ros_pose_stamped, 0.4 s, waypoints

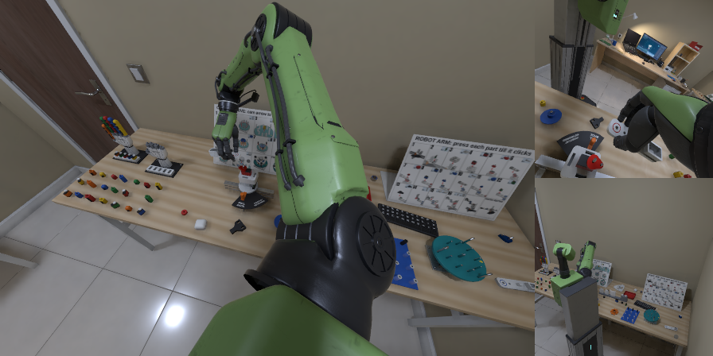R 444 -397 271, -13 5 -99, -19 98 7, 25, tips 15 24 125, 24 64 125, 6 64 125, -10 43 56. Base. Head -58 50. Camera 91 -64 696, 34 -55 -77, -85 -53 0
pose: {position: {x: 0.4436, y: -0.3970, z: 0.2708}, orientation: {x: 0.097, y: -0.993, z: -0.029, w: 0.064}}
gripper: {position: 0.0252}
thumb: {thumb_x: 0.0151, thumb_y: 0.0241, thumb_z: 0.1246}
index: {index_x: 0.0237, index_y: 0.0643, index_z: 0.1253}
middle: {middle_x: 0.0060, middle_y: 0.0645, middle_z: 0.1253}
ring: {ring_x: -0.0099, ring_y: 0.0431, ring_z: 0.0558}
base: {forward: 0.0000, left: 0.0000, turn_left: 0.000}
head: {pan: -1.011, tilt: 0.873}

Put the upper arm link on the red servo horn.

pose: {position: {x: 0.4461, y: -0.4293, z: 0.2133}, orientation: {x: 0.098, y: -0.995, z: -0.007, w: -0.020}}
gripper: {position: 0.0110}
thumb: {thumb_x: 0.0162, thumb_y: 0.0368, thumb_z: 0.1216}
index: {index_x: 0.0228, index_y: 0.0586, index_z: 0.1236}
middle: {middle_x: 0.0062, middle_y: 0.0590, middle_z: 0.1233}
ring: {ring_x: -0.0099, ring_y: 0.0422, ring_z: 0.0557}
base: {forward: 0.0001, left: 0.0000, turn_left: 0.000}
